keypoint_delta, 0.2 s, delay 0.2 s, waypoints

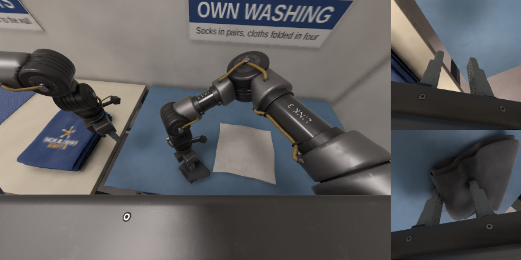R -27 593 196, 13 97 -18, 57 -23 -79, 42. L -337 469 279, 0 100 0, 66 0 -75, 38. Base. Head 0 57. Camera 1415, 0 84 54, 100 0 0

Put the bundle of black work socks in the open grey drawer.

R507502489513495484487506521 L500500502501499497501501497 B500500500 E500499
